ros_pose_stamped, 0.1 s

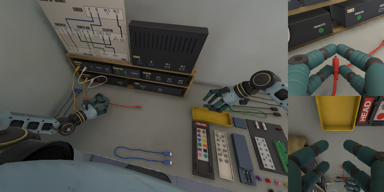R 512 -193 920, -4 50 -86, -100 -8 0, 20, tips 19 -18 131, 19 18 131, -19 18 131, -19 -18 131. L 400 332 867, 90 -33 -29, -38 -92 -13, 0, tips 19 7 130, 19 -5 130, -19 -12 131, -19 12 131. Base. Head 17 54. Camera 122 22 1421, 55 17 -81, 29 -96 0
right_pose: {position: {x: 0.5120, y: -0.1932, z: 0.9199}, orientation: {x: -0.708, y: 0.656, z: 0.190, w: 0.177}}
right_gripper: {position: 0.0203}
right_thumb: {thumb_x: 0.0185, thumb_y: -0.0180, thumb_z: 0.1310}
right_index: {index_x: 0.0186, index_y: 0.0185, index_z: 0.1311}
right_middle: {middle_x: -0.0186, middle_y: 0.0180, middle_z: 0.1313}
right_ring: {ring_x: -0.0186, ring_y: -0.0183, ring_z: 0.1308}
left_pose: {position: {x: 0.4000, y: 0.3319, z: 0.8672}, orientation: {x: 0.779, y: -0.193, z: 0.592, w: 0.066}}
left_gripper: {position: 0.0000}
left_thumb: {thumb_x: 0.0185, thumb_y: 0.0070, thumb_z: 0.1304}
left_index: {index_x: 0.0186, index_y: -0.0052, index_z: 0.1304}
left_middle: {middle_x: -0.0186, middle_y: -0.0118, middle_z: 0.1310}
left_ring: {ring_x: -0.0186, ring_y: 0.0118, ring_z: 0.1309}
base: {forward: 0.0000, left: 0.0000, turn_left: 0.000}
head: {pan: 0.299, tilt: 0.950}

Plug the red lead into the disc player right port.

right_pose: {position: {x: 0.5119, y: -0.1933, z: 0.9197}, orientation: {x: -0.708, y: 0.656, z: 0.191, w: 0.177}}
right_gripper: {position: 0.0204}
right_index: {index_x: 0.0186, index_y: 0.0180, index_z: 0.1311}
right_middle: {middle_x: -0.0186, middle_y: 0.0182, middle_z: 0.1311}
right_ring: {ring_x: -0.0186, ring_y: -0.0186, ring_z: 0.1308}
left_pose: {position: {x: 0.4196, y: 0.3642, z: 0.8625}, orientation: {x: 0.789, y: -0.151, z: 0.596, w: 0.015}}
left_thumb: {thumb_x: 0.0185, thumb_y: 0.0038, thumb_z: 0.1290}
left_index: {index_x: 0.0186, index_y: 0.0014, index_z: 0.1275}
left_middle: {middle_x: -0.0186, middle_y: -0.0035, middle_z: 0.1280}
left_ring: {ring_x: -0.0186, ring_y: 0.0040, ring_z: 0.1279}
base: {forward: 0.0001, left: 0.0000, turn_left: -0.001}
